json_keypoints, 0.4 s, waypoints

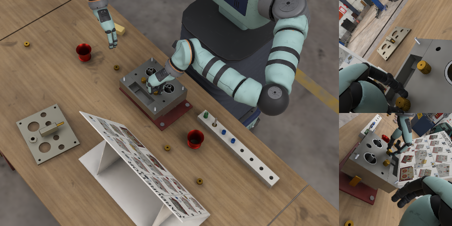R 476 -173 966, -1 1 -100, 36 93 0, 54, tips 13 6 105, 18 73 105, 3 72 105. L 478 65 915, 0 0 -100, -95 31 0, 1, tips 3 -30 104, 23 -48 105, 6 -38 58. Base. Camera 1048 630 2143, -38 -33 -86, -73 68 6
{"right": {"points": [476.5, -173.1, 1086.0, 462.6, -207.2, 965.9, 488.9, -137.9, 966.1], "thumb": [12.8, 5.7, 104.7], "index": [17.8, 72.5, 105.5], "middle": [3.0, 72.4, 104.9]}, "left": {"points": [478.3, 64.9, 1035.1, 468.5, 68.1, 915.1, 488.0, 61.7, 915.0], "thumb": [2.9, -29.8, 104.4], "index": [22.8, -48.0, 105.4], "middle": [5.9, -37.9, 57.7]}, "base": [0.0, 0.0, 0.000]}

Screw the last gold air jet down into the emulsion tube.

{"right": {"points": [476.4, -173.1, 1086.0, 462.5, -207.3, 965.9, 489.0, -137.8, 966.1], "thumb": [13.0, 5.8, 104.7], "index": [17.7, 72.9, 105.4], "middle": [3.1, 72.3, 104.8]}, "left": {"points": [478.3, 64.7, 1035.0, 463.6, 69.5, 915.0, 492.8, 59.9, 914.9], "thumb": [11.7, -22.6, 103.9], "index": [14.1, -54.9, 104.9], "middle": [5.9, -37.9, 57.1]}, "base": [-0.2, 0.0, 0.000]}
